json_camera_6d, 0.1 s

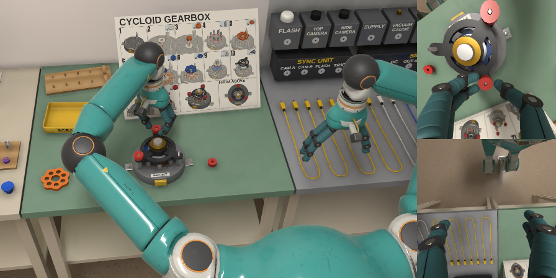R 300 27 1204, -4 69 72, -99 7 -12, 126, tips 0 -75 146, 12 74 147, -12 74 147. L -144 -34 1399, -1 70 71, -93 -27 26, 25, tips 0 22 146, 12 -21 147, -12 -20 147. Base. Camera 1081, 4 -69 -72
{"right": {"position": [0.300, 0.027, 1.204], "rotation": [0.132, 0.718, -0.683, -0.991, 0.070, -0.118], "gripper": 0.126, "thumb": [0.000, -0.075, 0.146], "index": [0.012, 0.074, 0.147], "middle": [-0.012, 0.074, 0.147]}, "left": {"position": [-0.144, -0.034, 1.399], "rotation": [-0.374, 0.660, -0.652, -0.927, -0.271, 0.258], "gripper": 0.025, "thumb": [0.000, 0.022, 0.146], "index": [0.012, -0.021, 0.147], "middle": [-0.012, -0.020, 0.147]}, "base": [0.000, 0.000, 0.000]}

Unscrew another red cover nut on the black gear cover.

{"right": {"position": [0.300, 0.027, 1.205], "rotation": [0.132, 0.718, -0.683, -0.991, 0.070, -0.118], "gripper": 0.126, "thumb": [0.000, -0.075, 0.146], "index": [0.012, 0.074, 0.147], "middle": [-0.012, 0.074, 0.147]}, "left": {"position": [-0.143, -0.035, 1.400], "rotation": [-0.777, 0.431, -0.459, -0.629, -0.553, 0.546], "gripper": 0.025, "thumb": [0.000, 0.021, 0.146], "index": [0.012, -0.021, 0.147], "middle": [-0.012, -0.021, 0.147]}, "base": [0.000, 0.000, 0.000]}
